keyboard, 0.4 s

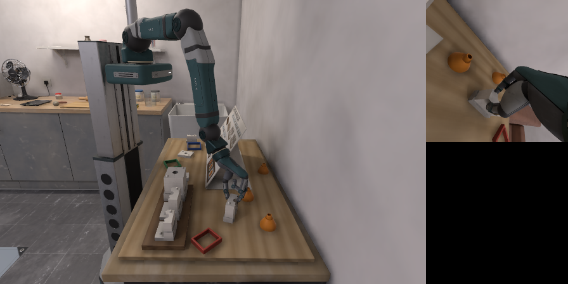R 81 451 651, -12 94 -31, 93 0 -36, 14, tips 15 26 124, 15 65 125, 7 45 63. Base. Camera 528, 1 36 93, 100 -2 0

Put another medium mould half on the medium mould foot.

> a3 w2 k9 q10 j2 x14
